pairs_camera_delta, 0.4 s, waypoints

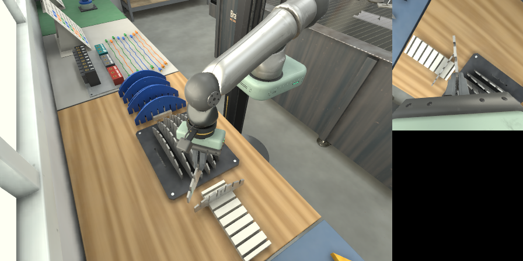R 9 93 579, -2 78 63, -94 -23 24, 4. Base. Camera 674, -2 -67 -74

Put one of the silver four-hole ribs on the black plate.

position x=-79 y=-61 z=+45 rotation rx=-0.4 ry=-17.5 rz=-18.8 grip=-4
